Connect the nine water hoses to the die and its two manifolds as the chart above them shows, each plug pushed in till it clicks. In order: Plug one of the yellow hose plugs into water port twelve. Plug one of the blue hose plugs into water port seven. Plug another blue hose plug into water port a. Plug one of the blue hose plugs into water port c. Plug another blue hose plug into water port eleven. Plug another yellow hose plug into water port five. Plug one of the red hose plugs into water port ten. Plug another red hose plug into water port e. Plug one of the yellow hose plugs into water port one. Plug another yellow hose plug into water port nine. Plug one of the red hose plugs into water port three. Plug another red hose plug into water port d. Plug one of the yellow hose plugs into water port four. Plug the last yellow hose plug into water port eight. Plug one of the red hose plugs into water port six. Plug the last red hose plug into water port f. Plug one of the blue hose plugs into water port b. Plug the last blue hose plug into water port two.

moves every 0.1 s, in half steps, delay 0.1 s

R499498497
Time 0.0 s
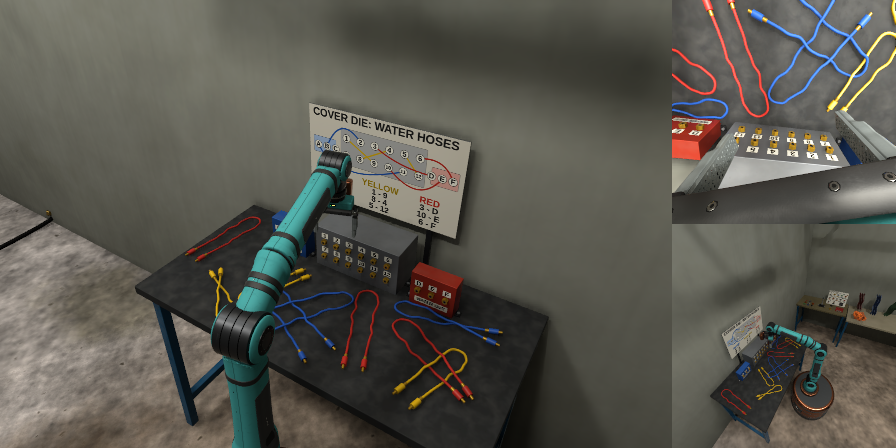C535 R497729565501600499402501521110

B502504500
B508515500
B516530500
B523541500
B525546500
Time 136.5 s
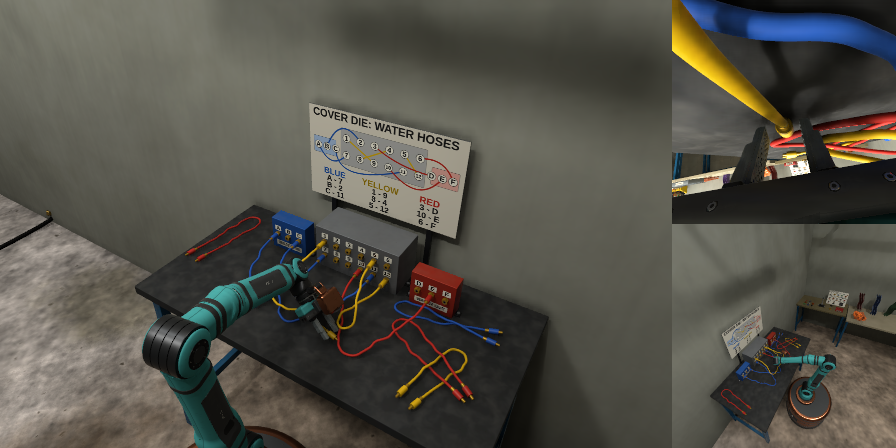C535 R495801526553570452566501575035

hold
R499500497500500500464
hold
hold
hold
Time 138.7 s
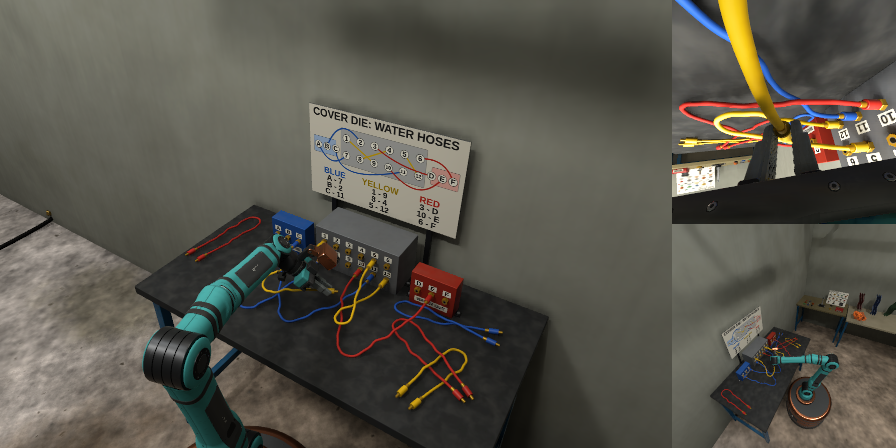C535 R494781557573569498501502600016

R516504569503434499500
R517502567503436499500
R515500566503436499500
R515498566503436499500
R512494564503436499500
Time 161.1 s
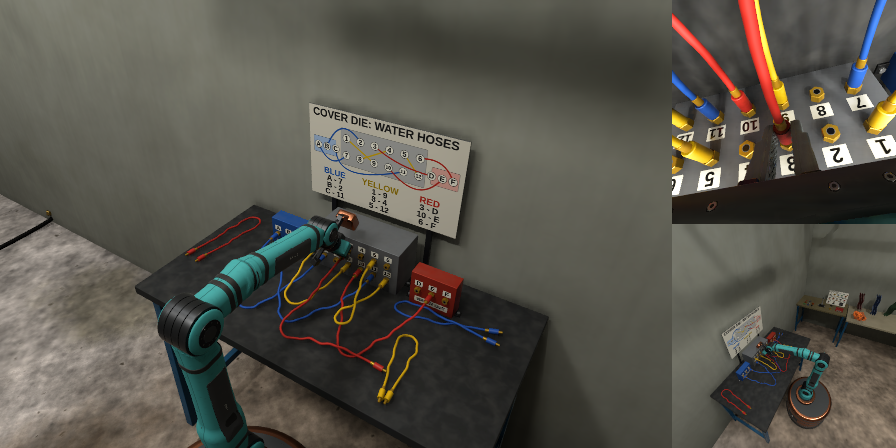C535 R505776597531582548416501554016

R510498514
hold
hold
R502500501
R499500497501500498519
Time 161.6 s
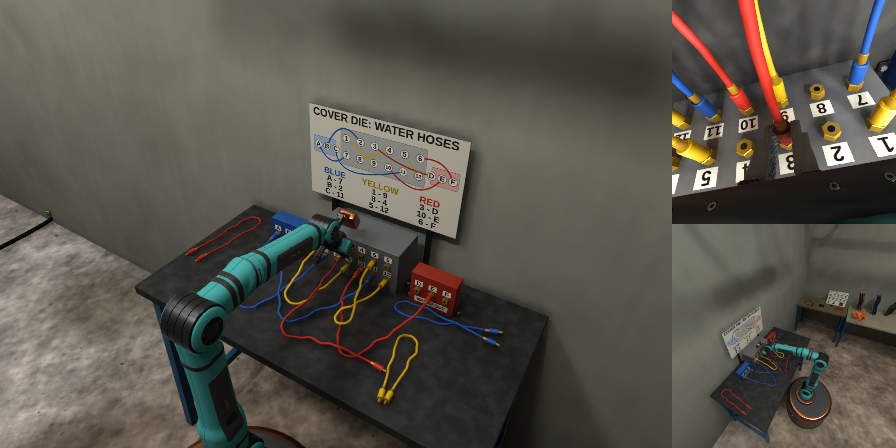C535 R506776598531582547416501554016

R498500496
hold
hold
R496492495
R494476488
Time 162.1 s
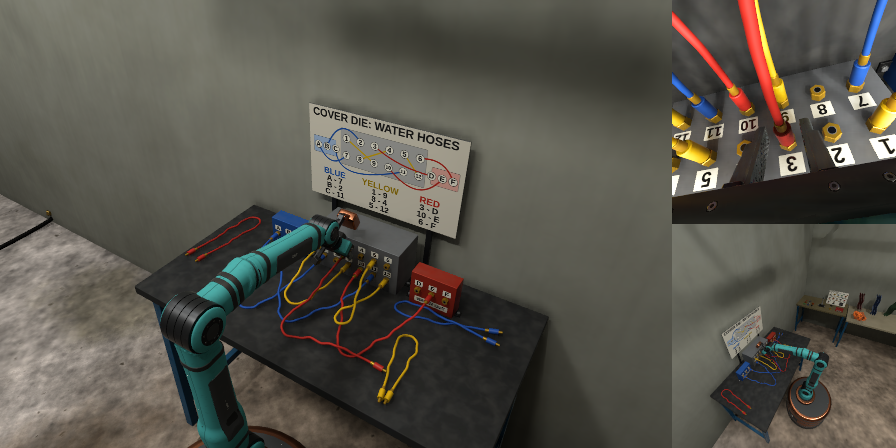C535 R506776598531582548416501554035

R490458476501504498500
R494446442501518498500
R503446407500536500500
R519464377500554500500
R532486362500566500500
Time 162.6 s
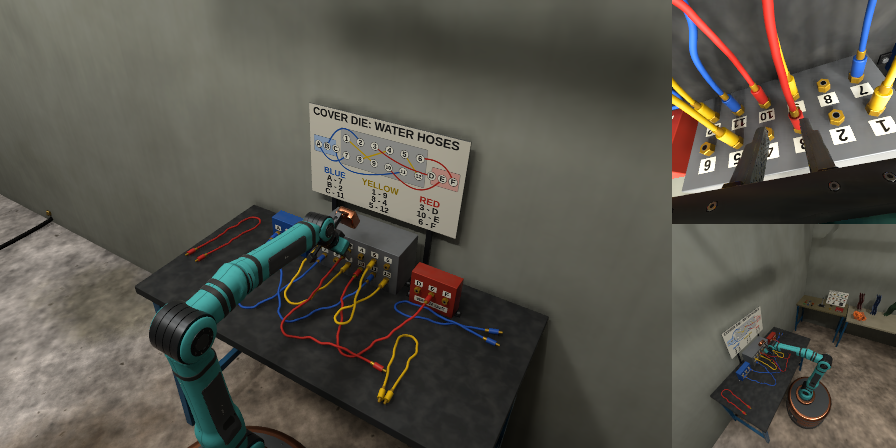C535 R506767585539582542426501567035

R538508354500572500500
R539522347500574500500
R538530342498576499500
R538536339498576499500
R537540336497576501500
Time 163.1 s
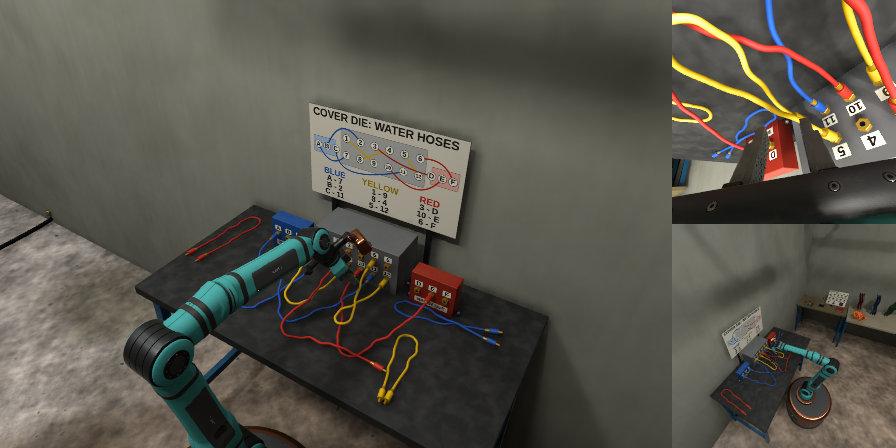C535 R513771556554582520465500594035

R536540338497576501500
R535538337497576501500
R535534340497576501500
R535530340497576501500
R533526346497574501500
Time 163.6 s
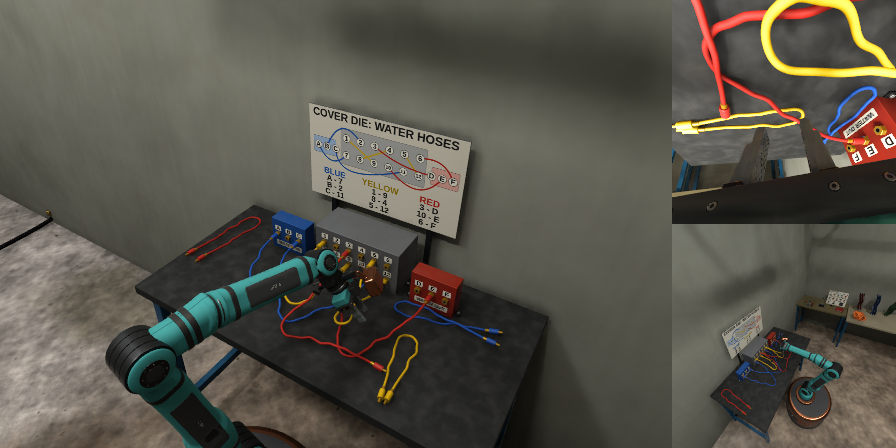C535 R521779521555583489520500598035

R527532366497566501500
R520540390496554499500
R513546429497536498500
R506544463498518499500
R503530485
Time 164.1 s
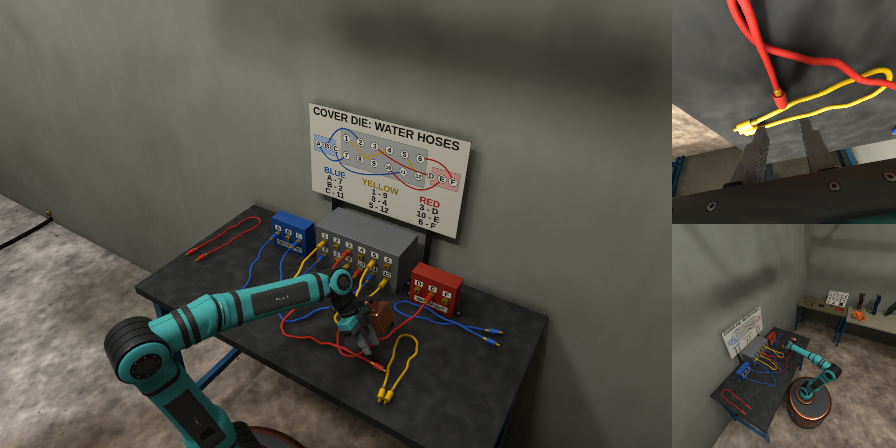C535 R526787497547582468556500583035

R501516496
hold
hold
hold
R506510495502500504500
R514524490506500509500
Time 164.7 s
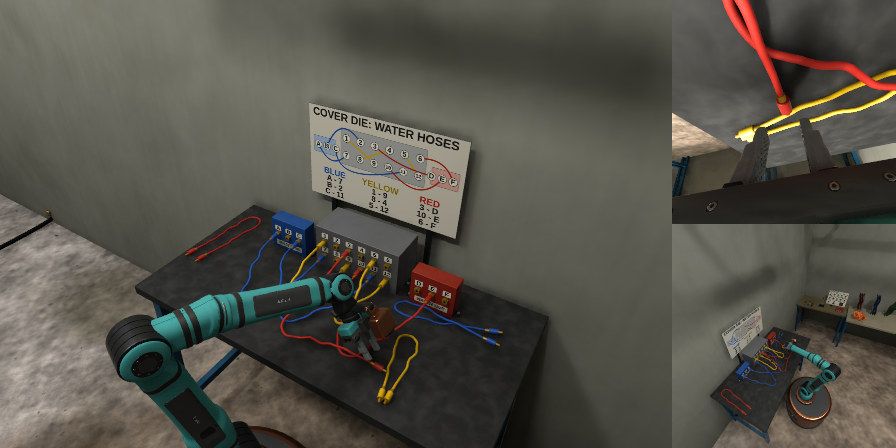C535 R526790497546582467557501582035

R523538487508500513500
R523544487510498514500
R517542490
R509538494505500506500
R503530495
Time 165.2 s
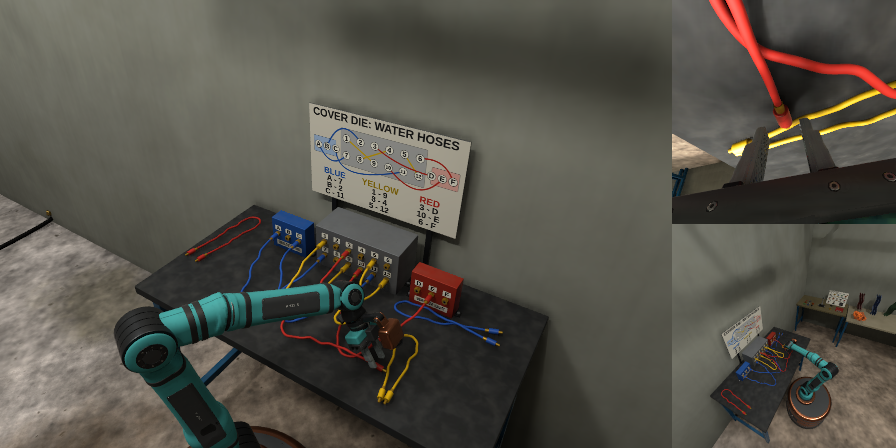C535 R530798495540587471557501582035

R501524498
R499514497
hold
hold
R498498499500498500464
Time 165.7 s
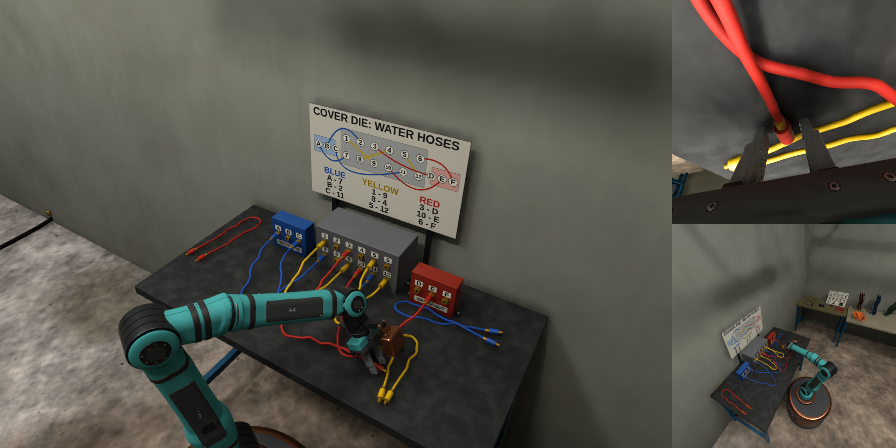C535 R531803494538588472557501582035

hold
hold
hold
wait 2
R500480500
R501458503500498500500
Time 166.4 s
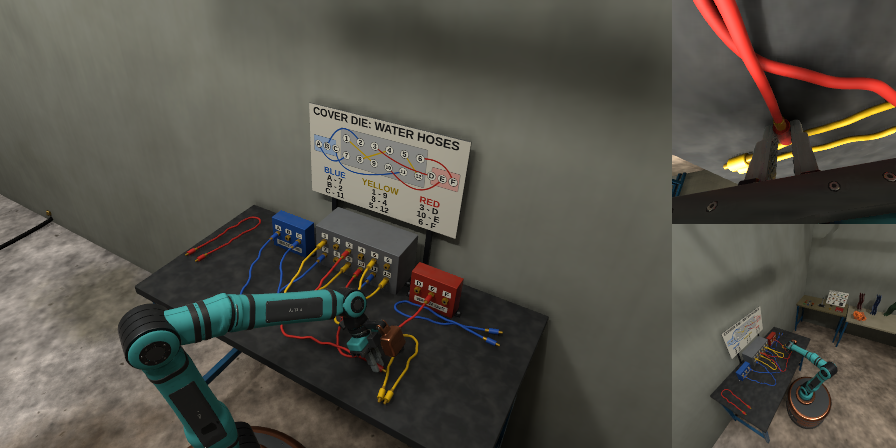C535 R530803494539588473556501583016

R509436518499486497500
R519424535499470497500
R530432555499452497500
R537444567499442497500
R538456575499438497500
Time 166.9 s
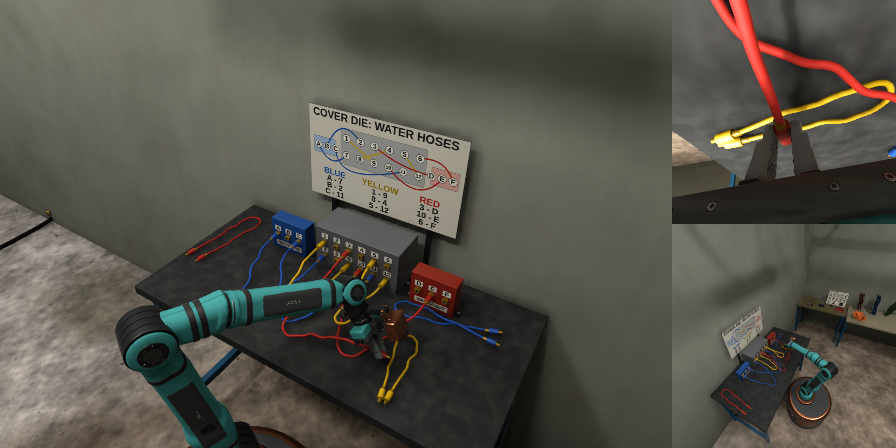C535 R533791500543588478544501590016

R539462578501436496500
R539466580502434494500
R541470582502434494500
R541472584502434494500
R541474584502434497500
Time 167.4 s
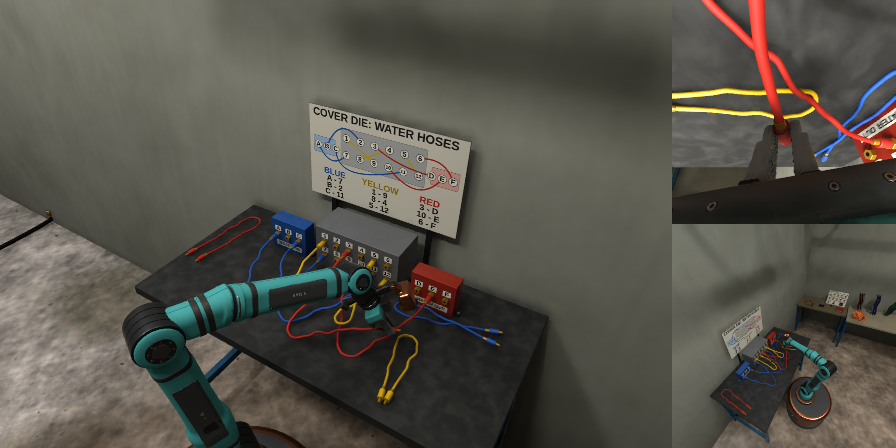C535 R542783517551586499498502600016

R540474583503434495500
R541476582505434496500
R539476580505434496500
R538480579504436498500
R536484575504436498500
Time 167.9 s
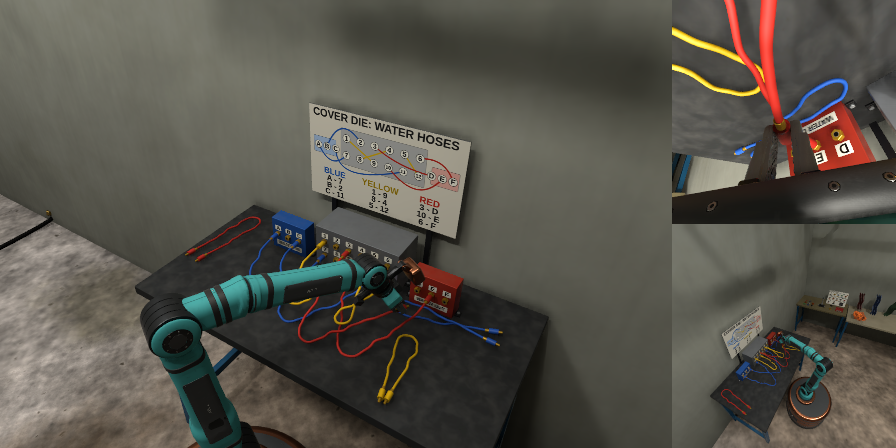C535 R552778537546585527448501585016

R533492571504438498500
R531506565504444498500
R527522560504454498500
R523540545504470498500
R514550529503484499500
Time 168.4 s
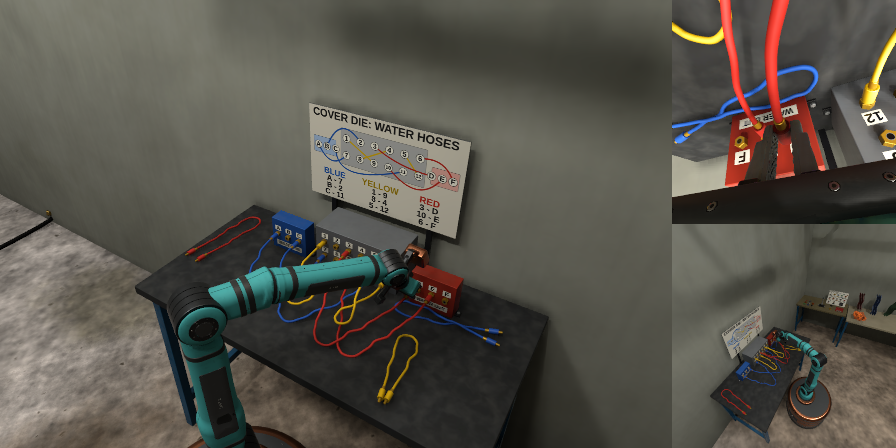C535 R559779552533583544419501558016

R508548517
R503538509
R501522506
hold
hold
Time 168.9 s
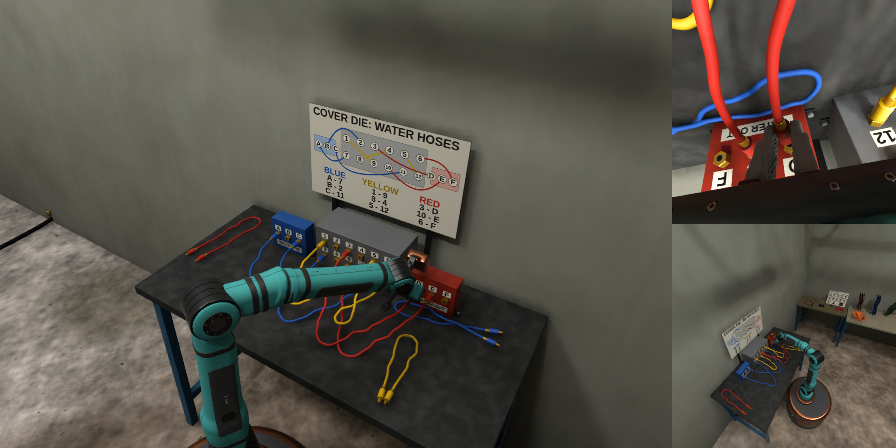C535 R561788556531583547416501554016

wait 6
R497496501
R499496504
R503496509
R505496511
R506498512
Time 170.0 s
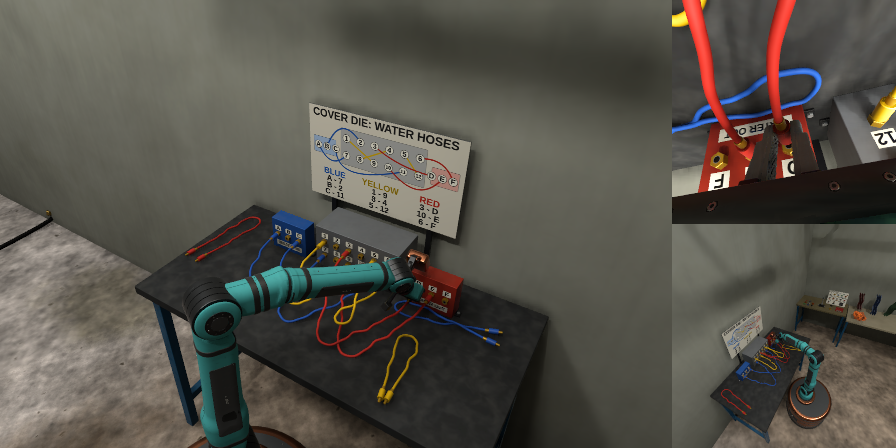C535 R561788557531583546416501554016

R506498509
R506498509
R506496509
R505496511
R506496512
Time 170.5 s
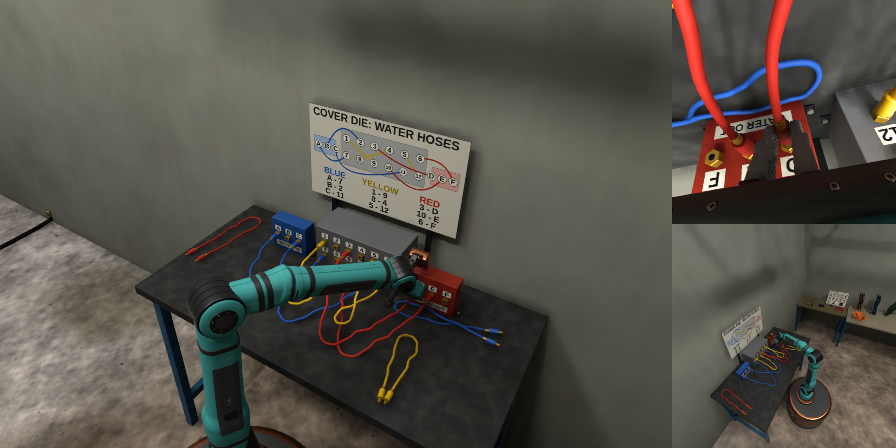C535 R563788559531583546416501554016

R506496512
R508496513501498498500
R508498513
R506498512
hold
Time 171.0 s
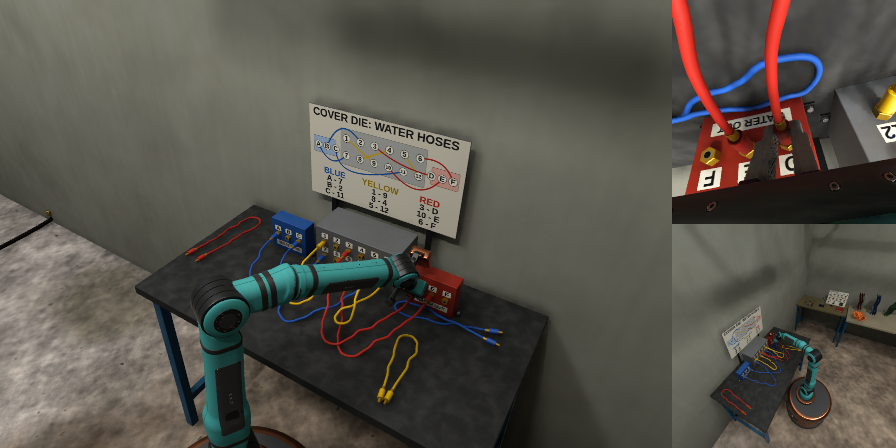C535 R564788561530584546416501554016

hold
hold
R499496502
R498498499501500498519
R497496498
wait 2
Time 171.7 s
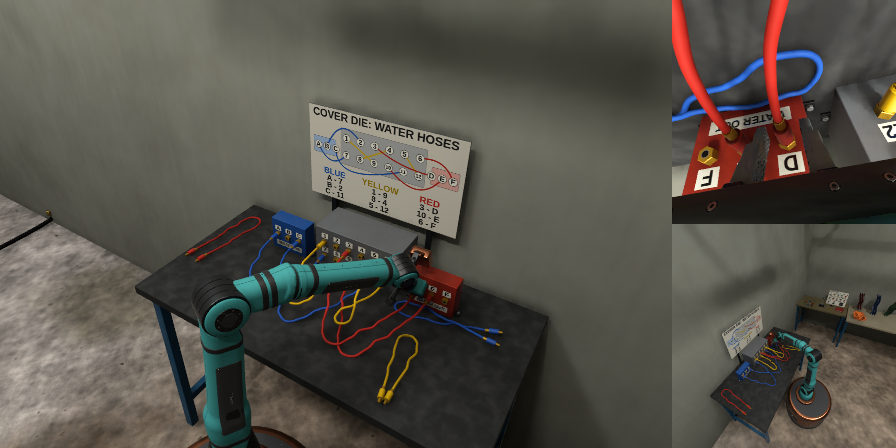C535 R564788562531583546416501554035

R496494495
R492478490
R486460478500504500500
R477446460500520500500
R472446442500540500500
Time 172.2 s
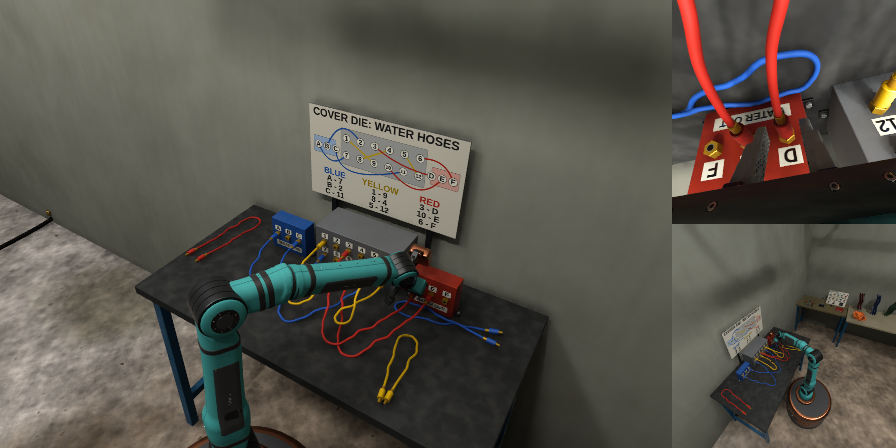C535 R563784559531583546416501555035

R470460434500556500500
R474476431499566502482
R476492433499572502500
R478500434499574502500
R477502435497574501500
